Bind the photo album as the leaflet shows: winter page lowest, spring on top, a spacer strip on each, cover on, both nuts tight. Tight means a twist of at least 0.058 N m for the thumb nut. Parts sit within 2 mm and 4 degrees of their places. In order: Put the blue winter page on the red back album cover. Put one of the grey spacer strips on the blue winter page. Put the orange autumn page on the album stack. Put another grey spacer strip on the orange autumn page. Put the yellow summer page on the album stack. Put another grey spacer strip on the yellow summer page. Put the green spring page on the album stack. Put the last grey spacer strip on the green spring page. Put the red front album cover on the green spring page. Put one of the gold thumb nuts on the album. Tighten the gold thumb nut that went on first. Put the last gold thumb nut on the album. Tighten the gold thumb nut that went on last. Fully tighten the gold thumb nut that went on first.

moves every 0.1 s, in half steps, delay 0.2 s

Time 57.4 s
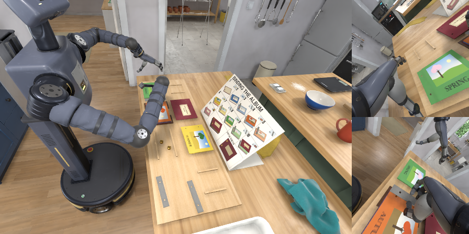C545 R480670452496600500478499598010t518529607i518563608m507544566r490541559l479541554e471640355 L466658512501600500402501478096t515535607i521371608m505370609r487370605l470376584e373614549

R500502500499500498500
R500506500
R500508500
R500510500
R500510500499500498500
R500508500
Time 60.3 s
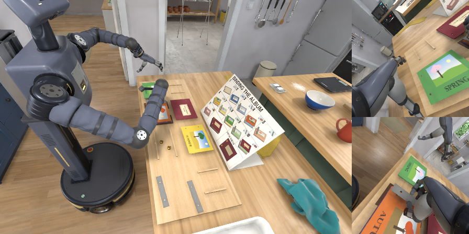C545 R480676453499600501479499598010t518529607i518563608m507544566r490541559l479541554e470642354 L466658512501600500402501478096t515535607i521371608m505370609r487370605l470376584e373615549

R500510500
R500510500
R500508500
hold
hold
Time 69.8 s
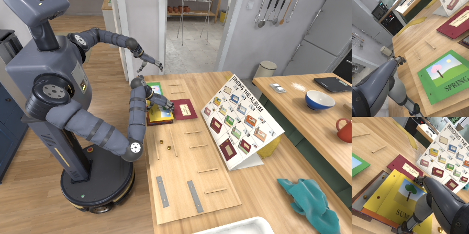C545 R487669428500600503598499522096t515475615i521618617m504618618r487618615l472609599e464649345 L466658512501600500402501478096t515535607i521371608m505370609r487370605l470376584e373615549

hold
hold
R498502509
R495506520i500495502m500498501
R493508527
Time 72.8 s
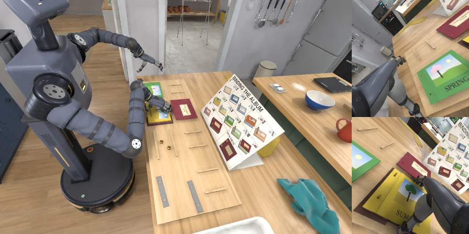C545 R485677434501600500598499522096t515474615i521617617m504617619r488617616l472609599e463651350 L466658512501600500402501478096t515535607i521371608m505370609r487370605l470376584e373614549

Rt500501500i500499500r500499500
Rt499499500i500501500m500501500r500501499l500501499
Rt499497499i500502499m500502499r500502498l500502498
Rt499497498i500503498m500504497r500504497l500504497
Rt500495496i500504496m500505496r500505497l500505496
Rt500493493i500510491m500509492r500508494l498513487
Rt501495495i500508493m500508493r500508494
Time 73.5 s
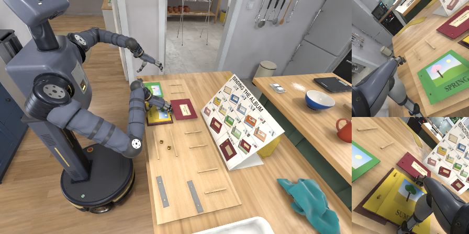C545 R485677434501600500598499522096t515470613i521621615m504621616r488621613l471613596e463651350 L466658512501600500402501478096t515535607i521371608m505370609r487370605l470376584e373614549

Rt500497496r500507494
Rl499505494
hold
hold
R500494500
R501472496
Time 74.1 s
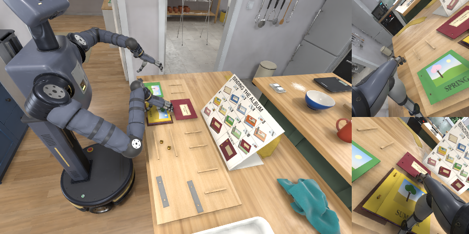C545 R485677434501600500598499522096t515465607i521629608m504629609r488630606l470623586e463651350 L466658512501600500402501478096t515535607i521371608m505370609r487370605l470376584e373614549

R501448487
R503438464
R506444447
R506466459l500501499
hold
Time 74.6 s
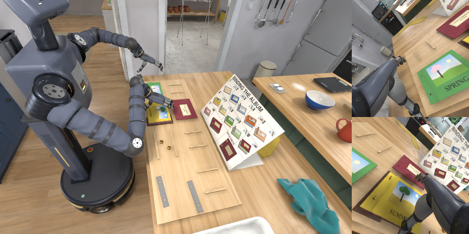C545 R486667429501600501598499522096t515465607i521629608m504629609r488630606l470624585e465647346 L466658512501600500402501478096t515535607i521371608m505370609r487370605l470376584e373614549

R500500500
hold
hold
hold
Rt501500501i500499501m500499501
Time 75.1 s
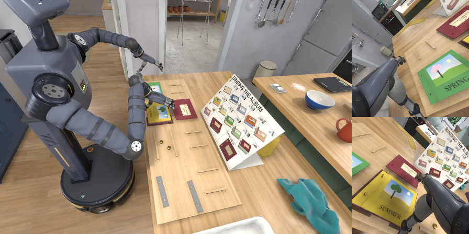C545 R486664426501600500598499522096t515465607i521629608m504629609r488630606l470624584e466647345 L466658512501600500402501478096t515535607i521371608m505370609r487370605l470376584e373614549

Rt501504505i498494506m500480506r500491504l500499502
Rt502511511i496488511m500445502r499454509l500483514
Rt499518513i495481513m502423477r501420487l505441518
Rt499518511i496485509m502437462r502424465l509419490
Rt501513507i498487506r502455456l508435461
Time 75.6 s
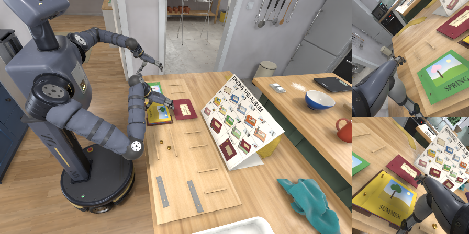C545 R486664426501600500598499522096t516469612i519624613m504607615r487617611l470621588e466647345 L466658512501600500402501478096t515535607i521371608m505370609r487370605l470376584e373614549

Rt501507503r501486473l504470459
Rt500503501m500498494r501498490l501495480
Rm501499496l500500495
Rr501500498l500501497
R503500479t500513502i500487502r500500495l501501497e500494475
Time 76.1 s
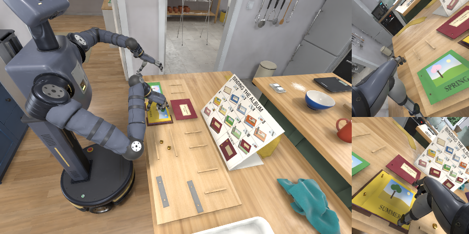C545 R486664426501600500598499522072t516488623i516606624m506544576r490540571l478538563e466647345 L466658512501600500402501478096t515535607i521371608m505370609r487370605l470376584e373614549

R506500445t500517500i499483500e492492438
R509500411500498500500t500515498i500485497r500500497e479490404
R510500390t500510493i500488488e464484381
R509500380500496500500t500510486i501488483
R508500376t501510485i501489486
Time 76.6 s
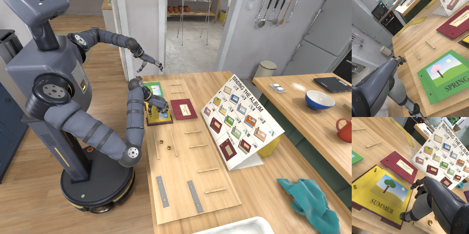C545 R488664412501600500597499522046t515505623i515588623m507544574r490540566l479539559e461644327 L466658512501600500402501478096t515535607i521371608m505370609r487370605l470376584e373615549

R510498375501496502500t501512488i501491493
R512496375501496502500t500505495i500497499
R514496374500496500500t500503498i500496500
R512498375500496500500i500499500
R510498373t500503499i500497499m500500499r500500499l500500499
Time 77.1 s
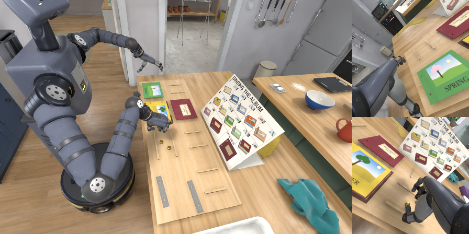C545 R491664379501600501597499526025t516519607i516573608m507544574r490540566l479539559e441629293 L466658512501600500402501478096t515535607i521371608m505370609r487370605l470376584e373614549

R510498373498498501500t500501500i500499500m499500500r499500500l500499500
R512498375498496501500t500502500i500497499m500500499r500500499l500500499
R512498377500496500500i500500501m500500501r500500501l500500501
R514504382i500499500r501500500e442404493
R516516390500498500500t501501500i500501500e460438498
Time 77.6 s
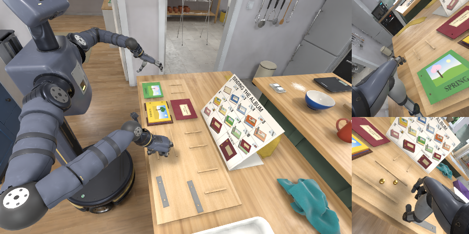C545 R494663346500600500596500529021t516521606i517570607m506544573r490540566l479539559e417597277 L466658512501600500402501478096t515535607i521371608m505370609r487370605l470376584e373614549

R514534407t500501500i500501500e480468501
R510552431500498500500t500501500r499500500
R506556453
R503542466
R500528477
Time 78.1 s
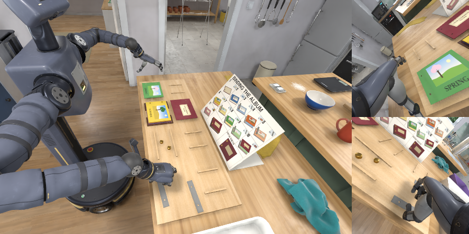C545 R497670323500600500595500531020t517522606i517571607m506544574r491540566l479539560e412588277 L466658512501600500402501478096t515535607i521371608m505370609r487370605l470376584e373615549

R499512490
hold
hold
hold
hold
R500514500
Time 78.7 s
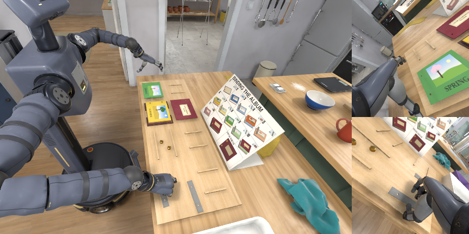C545 R498677317500600500595500531020t517522606i517571608m506544574r490540566l479539560e413589277 L466658512501600500402501478096t515535607i521371608m505370609r487370605l470376584e373615549

R500528500
R500530500
R502520499
hold
hold
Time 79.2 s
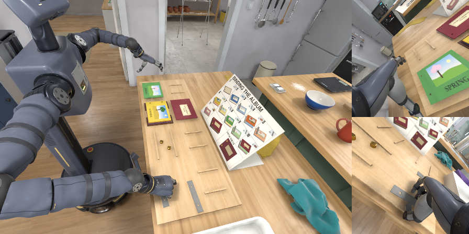C545 R498682317500600500595500531020t517522606i517571608m506544574r490540566l479539560e414592277 L466658512501600500402501478096t515535607i521371608m505370609r487370605l470376584e373615549

hold
R500502500t501505500i501495500
hold
hold
R498502501i500496500
Rt500501500i500496500
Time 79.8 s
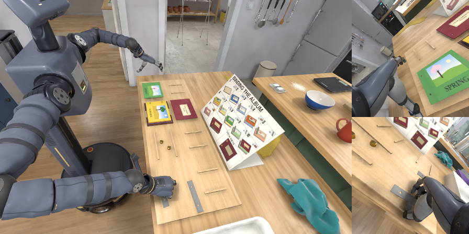C545 R498682317500600500595500531014t517526606i518567607m506544574r490540566l479539560e414593277 L466658512501600500402501478096t515535607i521371608m505370609r487370605l470376584e373615549

Rt500501500i500496500
Rt500503500i500496501
Rt500501500i500500501
Ri500498499m500500499r500500499l500500499
Rt500502499m500500497r500500497l501500497
Rt500503499i500496499
Ri501496499m500500497r500500497
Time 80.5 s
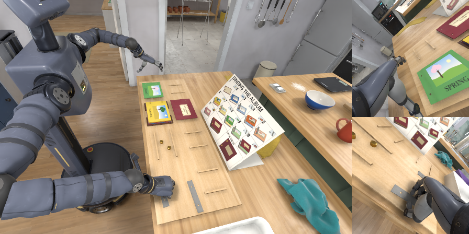C545 R498682318500600500595500531010t517528607i518563608m506544574r490540566l479539560e414593277 L466658512501600500402501478096t515535607i521371608m505370609r487370605l470376584e373615549

Rt501504499i501495499m500500497r500500497l500500498
Rm500500497l500500498
Rt500504498m500500497r500500497l500500498
Rm500500497r500501497l501501498
R500504500m500500497l501501498
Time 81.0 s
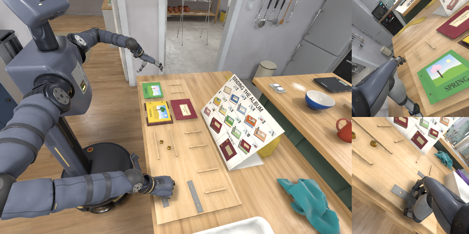C545 R498682317500600500595500531010t518529607i518563608m507544569r490540561l479539556e414593277 L466658512501600500402501478096t515535607i521371608m505370609r487370605l470376584e373615549

hold
R500490500m500501498r500501499l500501498
R502474499
R502450506
R496430518500496500500r500501499
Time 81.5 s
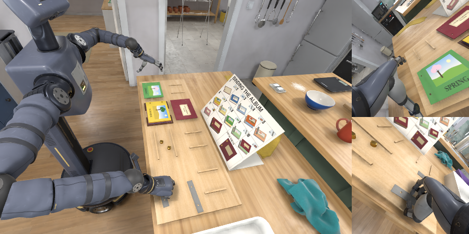C545 R498681317500600500595500531010t518529607i518564608m507544565r490541558l479541553e414591277 L466658512501600500402501478096t515535607i521371608m505370609r487370605l470376584e373615549

R492436548500488500500
R491464589500478500500
R488490617501468502500
R486498626501462502500
R485500628501458502500
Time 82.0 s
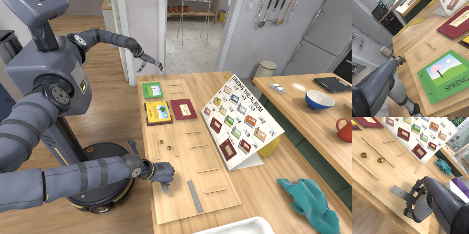C545 R496668331500600500591500542010t518529607i518564608m507545565r490542557l479541552e415592277 L466657512501600500402501478096t515535607i521371608m505370609r487370605l470376584e373615549

R485502630501454502500
R487502630502452501500
R489502627502450501500
R486502626502450499500e579594562
R483502629502448499500e584580575
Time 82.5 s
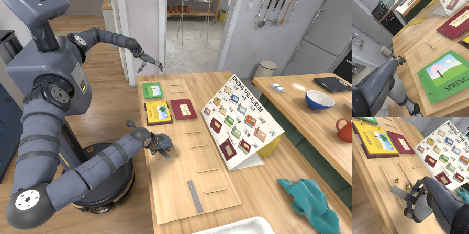C545 R492668362498600500570501572010t518529607i518564608m507545565r490542557l479541552e427615282 L466657512501600500402501478096t515535607i521371608m505370609r487370605l470376584e373615549

R481500629501448502500e585570587
R479498630501450502500e585558599
R481498631502452501500
R483500631502452501500
R483500631502456499500
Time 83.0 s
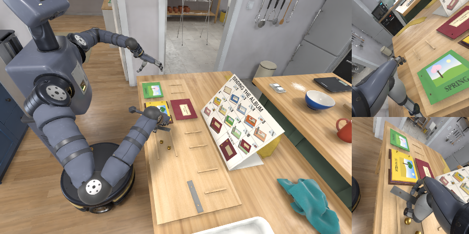C545 R487669400497600500525501597010t518529607i518564608m507545565r490542557l479541552e453638309 L466657512501600500402501478096t515535607i521371608m505370609r487370605l470376584e373615549

R482502633502458499500
R482502627502464499500
R484498618502468501500
R486498603502478499500
R488500586502488499500
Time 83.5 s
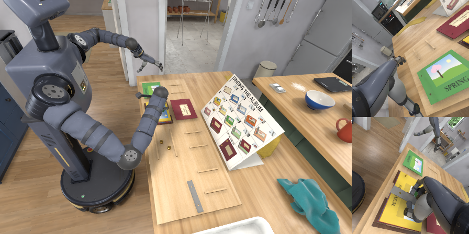C545 R483669431497600499489500599010t518529607i518564608m507545565r490542557l479541552e466643336 L466658512501600500402501478096t515535607i521371608m505370609r487370605l470376584e373615549

R492506564t500502499i501494497
R497512542
R499512521
R500508506
hold
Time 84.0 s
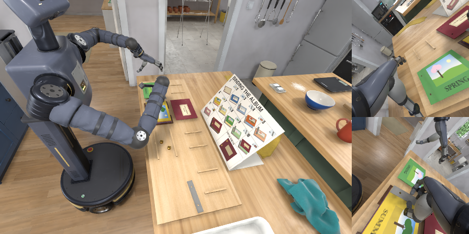C545 R480671453496600500478500598010t518529607i518563608m507545565r490542557l479541552e469643356 L466658512501600500402501478096t515535607i521371608m505370609r487370605l470376584e373615549

R500500500
hold
R500500500499500502500
R500502500496500507500
R502504499495498512500
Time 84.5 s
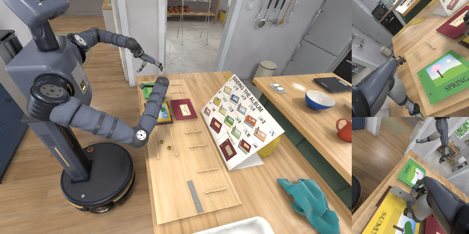C545 R480671453496600500478499598010t518529607i518563608m507545565r490542557l479541552e469643357 L466658512501600500402501478096t515535607i521371608m505370609r487370605l470376584e373615549

R501506498495498512500
R501508498496500509500
R500506500
R498506501
R498506501
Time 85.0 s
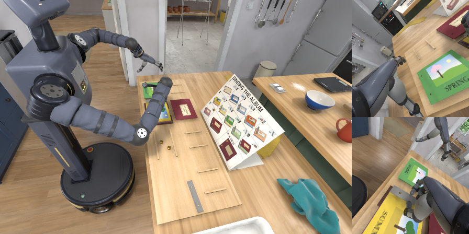C545 R480673453488599496478501598010t518529607i518563608m507545565r490542557l479541552e470643359 L466658512501600500402501478096t515535607i521371608m505370609r487370605l470376584e373615549

R500506500
R500506500
R500508500
R500508500
R499508498
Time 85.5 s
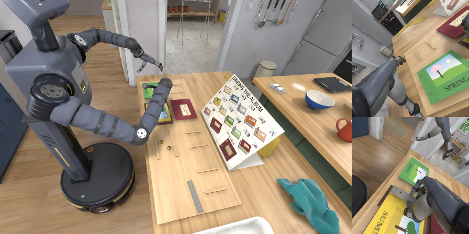C545 R480675453488599496478501597010t518529607i518563608m507545565r490542557l479541552e469644359 L466658512501600500402501478096t515535607i521371608m505370609r487370605l470376584e373615549

R499508498
R500508500
R500508500
R500508500
R500504500
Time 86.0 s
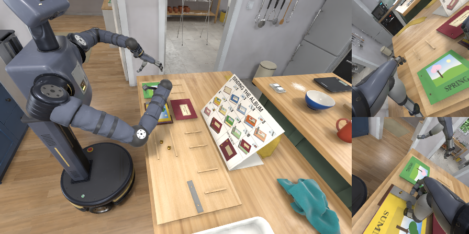C545 R480677453488599496478501597010t518529607i518563608m507545565r490542557l479541552e468645359 L466658512501600500402501478096t515535607i521371608m505370609r487370605l470376584e373615549

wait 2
Ri501497498
Rt500501500i500499500
Rt500499500i500501500
Rt500497500i500503500
Rt500496500i500504500
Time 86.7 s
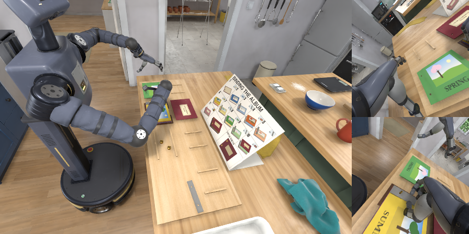C545 R480677453488599496478501597010t518529607i518563608m507545565r490542557l479541552e468645359 L466658512501600500402501478096t515535607i521371608m505370609r487370605l470376584e373615549

Rt499494500i499508500m500499503r500500502l500499502
Rm500499505
Ri499504500m500500506r500498506l500498505
Rm500500506r500499505
Rr500500504l500500503
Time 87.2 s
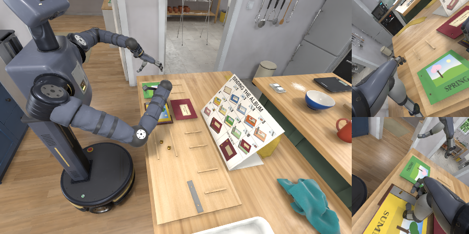C545 R480677453488599496478501597019t517523607i517571608m507544567r490542559l478540553e468645359 L466658512501600500402501478096t515535607i521371608m505370609r487370605l470376584e373615549

R502492499m500499503r500500502l500500502
R502468499t500500499r500500502
R507448488500502500500l501500502
R519448454500510500500r500500502
R531460415498518501500
